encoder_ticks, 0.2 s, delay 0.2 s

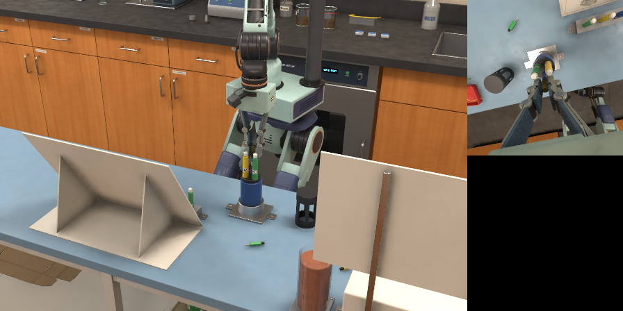R joints -30 30 3 89 -2 61 20, 478 281 989, 0 0 -100, 23 -97 0, 12. Torso joints 336. Camera 1574 1042 1691, -70 -53 -48, -60 80 -1
1711,2384,2086,3064,2030,2746,2276,12,336

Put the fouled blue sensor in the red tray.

1711,2378,2086,3053,2031,2764,2276,0,336
